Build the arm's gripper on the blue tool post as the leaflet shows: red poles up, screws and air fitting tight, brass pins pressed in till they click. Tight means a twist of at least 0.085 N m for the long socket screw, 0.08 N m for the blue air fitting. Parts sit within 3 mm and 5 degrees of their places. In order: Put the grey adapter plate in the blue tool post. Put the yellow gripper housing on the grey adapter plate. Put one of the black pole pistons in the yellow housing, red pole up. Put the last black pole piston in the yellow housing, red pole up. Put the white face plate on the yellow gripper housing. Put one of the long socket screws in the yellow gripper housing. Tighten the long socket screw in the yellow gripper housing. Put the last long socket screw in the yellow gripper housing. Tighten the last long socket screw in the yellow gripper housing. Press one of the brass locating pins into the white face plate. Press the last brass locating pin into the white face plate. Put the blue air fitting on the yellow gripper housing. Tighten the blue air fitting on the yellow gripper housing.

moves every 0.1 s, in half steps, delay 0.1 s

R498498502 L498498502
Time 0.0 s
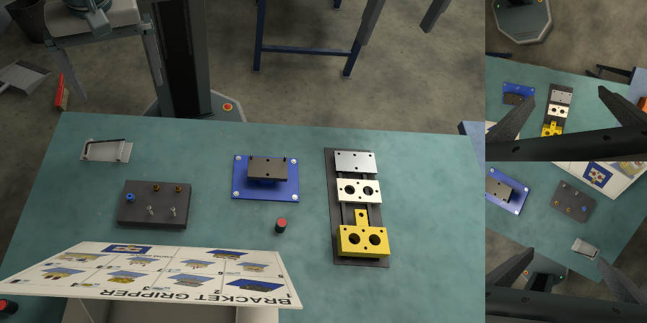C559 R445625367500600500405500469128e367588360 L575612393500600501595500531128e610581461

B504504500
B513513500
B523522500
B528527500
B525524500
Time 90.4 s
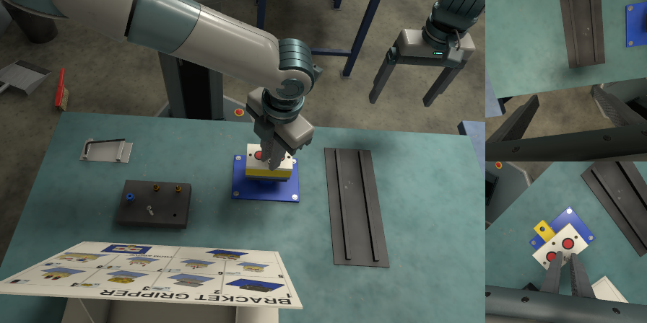C559 R519660349500600500571500429016e440561358 L592650385499600500400499504112e628593462

R496498502500358500500
R498498502500358500500
R498498500500358500500
R498498502500358500500e495532490
R498498500500358500500
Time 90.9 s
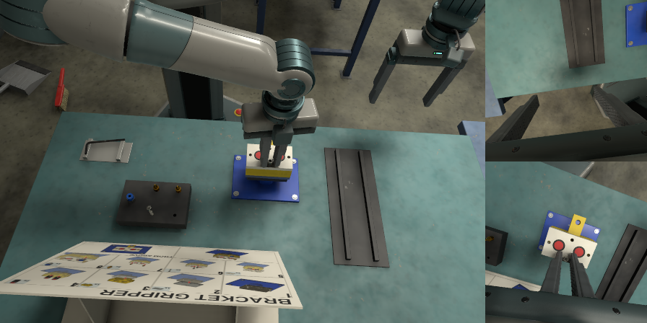C559 R519660349499600500597501525016e437569355 L592650385499600500400499504112e628593462

R498498502500358500500
R496500502500358500500
R498498502500358498500
R496498500500358500500e499524494
R498498500500358500500
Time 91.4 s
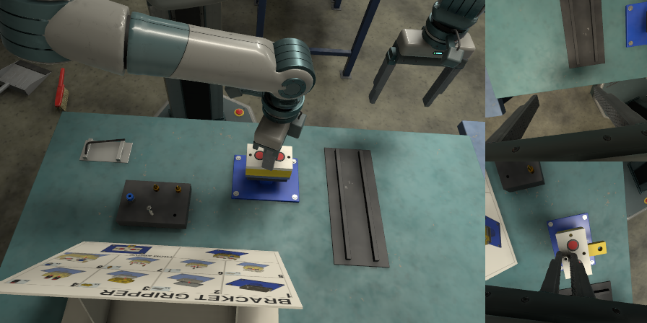C559 R519660350500600500528500596016e436574353 L592650385499600500400499504112e628593462

R498498502500358500500
R498500502502358500500
R498498502500358500500
R496498500500358500500
R496498502500358500500e504516498
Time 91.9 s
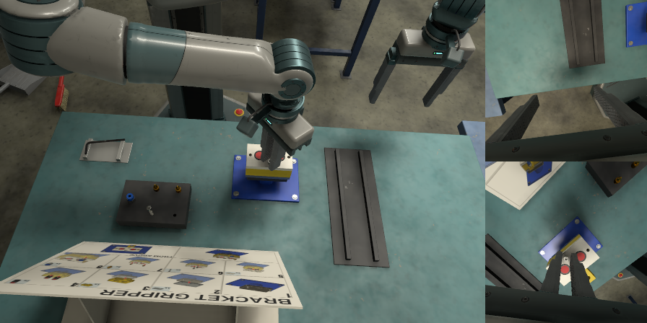C559 R519660350500600500431500573016e435579352 L592650385499600500400499504112e628593462

R498498502500358500500
R498498502500358500500
R498498502500358500500
R498498502500358500500
R496498500500358500500
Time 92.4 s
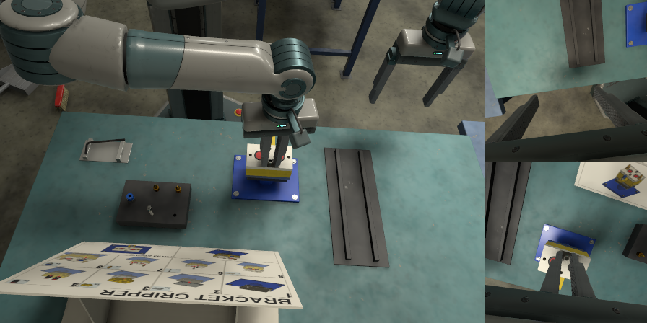C559 R519660350500600500403500477016e434582351 L592650385499600500400499504112e628593462

R496498500500358500500
R498498502500358500500e504510500
R498498502500366500500
R498496502500404500500
hold
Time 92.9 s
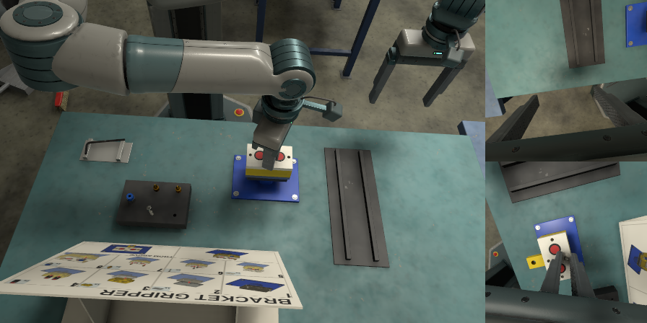C559 R519660349500600501467500405016e434585350 L592650385499600500400499504112e628593462

R498498500498482500500
R498498500498496500484
hold
hold
hold
